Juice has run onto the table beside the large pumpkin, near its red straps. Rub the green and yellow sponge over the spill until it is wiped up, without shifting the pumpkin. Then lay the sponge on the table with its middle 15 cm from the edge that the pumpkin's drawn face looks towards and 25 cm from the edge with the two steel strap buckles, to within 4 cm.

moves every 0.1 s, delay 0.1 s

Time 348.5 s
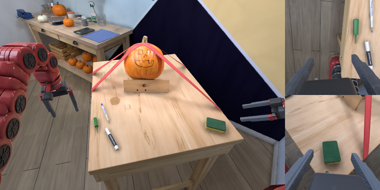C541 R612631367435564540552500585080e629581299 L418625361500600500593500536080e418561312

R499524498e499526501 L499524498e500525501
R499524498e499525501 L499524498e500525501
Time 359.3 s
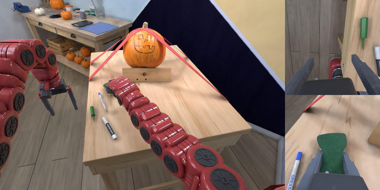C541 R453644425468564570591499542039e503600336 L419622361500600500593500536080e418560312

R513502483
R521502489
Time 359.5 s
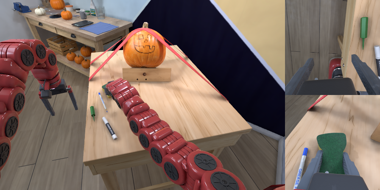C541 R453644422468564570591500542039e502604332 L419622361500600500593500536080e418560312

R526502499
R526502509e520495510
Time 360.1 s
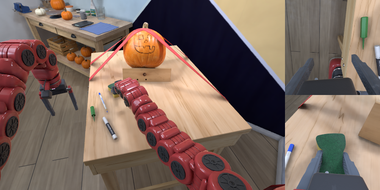C541 R462644426468564570591500542040e509605334 L419622361500600500593500536080e418560313

R484501504e486482510
R478500496
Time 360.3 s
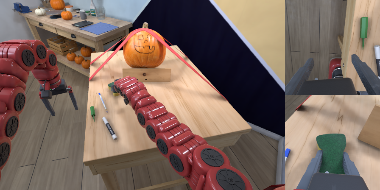C541 R460644429468564570591499542039e508600337 L419622361500600500593500536080e418560313

R480502488
R486502483 L500499498
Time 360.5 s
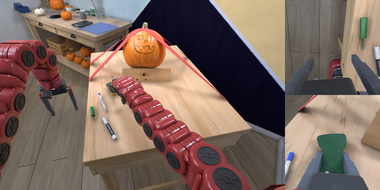C541 R457644428468564570591500542039e506598337 L419623361500600500593500536080e418560312

R498502485
R505501489
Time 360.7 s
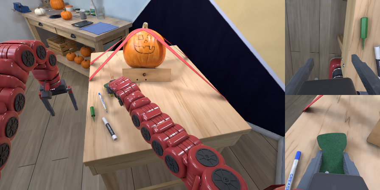C541 R455644425468564570591499542039e504600336 L419623361500600500593500536080e418560312

R507502494
hold
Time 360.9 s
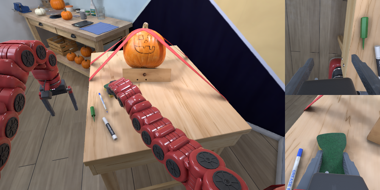C541 R456644424468564570591499542039e504603334 L419623361500600500593500536080e418560312

hold
R502502498 L501499499
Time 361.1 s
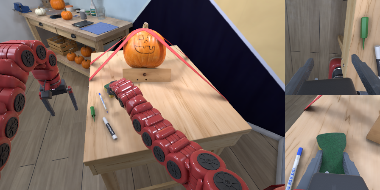C541 R456644424468564570591500542039e505604333 L419623361500600500593500536080e418560312

hold
R502500497
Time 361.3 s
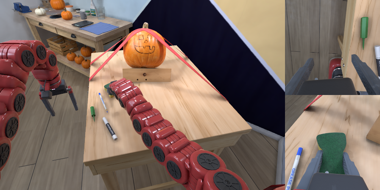C541 R456644424468564570591500542039e505604333 L419623361500600500593500536080e418560312

R504492495
R506482491
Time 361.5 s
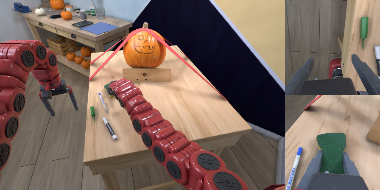C541 R456644424468564570591500542039e505604333 L419623361500600500593500536080e418560312

R511470482500503500500 L501498499
R517463472500506500500
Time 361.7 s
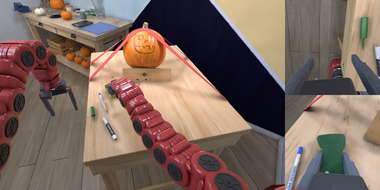C541 R457641422468564570591500542039e505604332 L419623361500600500593500536080e418560312

R526470461500511500500e481510459
R533480455500515500500
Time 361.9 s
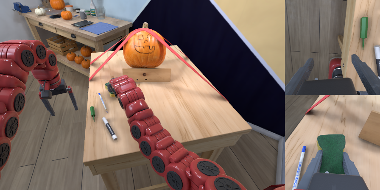C541 R461634417471564571592500538039e503606327 L419623361500600499593500536080e418560312

R536490452500518500500
R538498450499519499500
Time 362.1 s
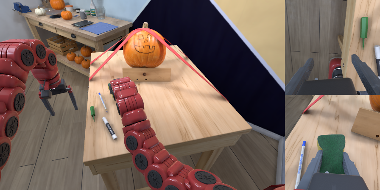C541 R466630409477563574595500530039e499607318 L419622361500600499593500536080e418560312

R539501449498520498500e462513449 Le500499502
R539501446498521498500e465512452 L501499499e500499502
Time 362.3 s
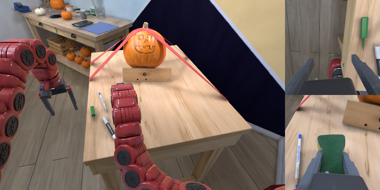C541 R473630400484563576598501520039e492610307 L419622361500600499593500536080e418560312

R539499445499521498500e470511454 Le500498500
R539500445499521498500
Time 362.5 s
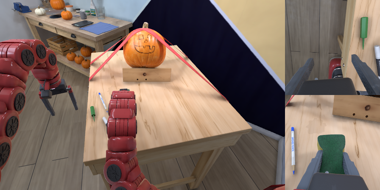C541 R480631391494564576600501508039e486612298 L419622361500600499593500536080e418560312

R537505448499519499500
R533512453499517499500 L501499499
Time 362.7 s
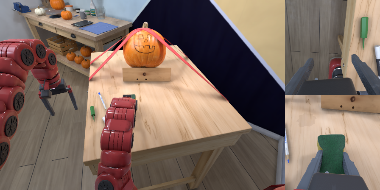C541 R487631381502564576600501496039e481613289 L418622361500600499593500536080e418559312

R527521463499512499500
R519526472500508498500 L502499500
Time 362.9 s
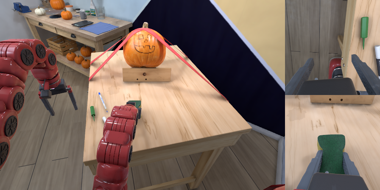C541 R492634373509565576599501487039e479615282 L418622361500600499593500536080e418559312

R513526482
R508522489
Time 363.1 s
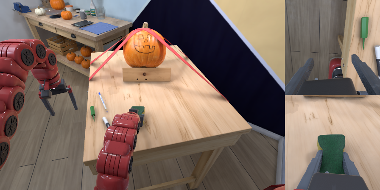C541 R495638369512565575599500484039e479619277 L419622361500600499593500536080e418559312

R505512494
R503505497499501500500
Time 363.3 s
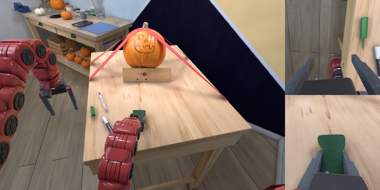C541 R496642367514564575598500483039e480622273 L419622361500600500593500536080e419559312

hold
hold
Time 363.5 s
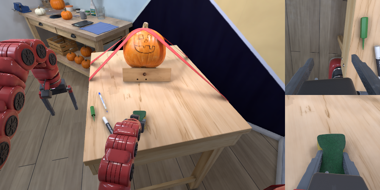C541 R497643367514565575598499482039e481623273 L419622361500600500593500536080e419559313

R501501498
R501500498500500500540
